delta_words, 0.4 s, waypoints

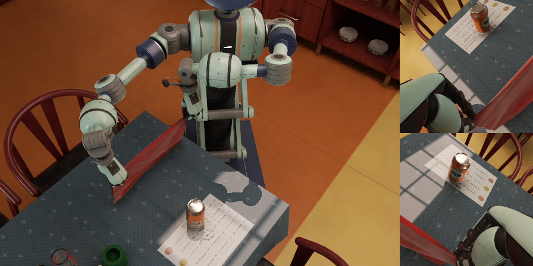R -283 1197 771, -31 91 26, 71 41 -57, 0, tips 16 39 126, 26 47 125, 8 49 126, -10 43 56. L -45 1196 1067, -27 91 32, -56 -42 71, 0, tips 17 -46 122, 24 -56 126, 4 -47 122, -10 -43 55. Camera 1384, 1 78 63, 100 -1 0

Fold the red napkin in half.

R right 34 down 43 near 27 tipnear 1 tipright 2t502531486i493489495m496488492r500500500 L right 34 down 43 near 28 ccw 5 open 1t502482491i497515494m501504497r500500500
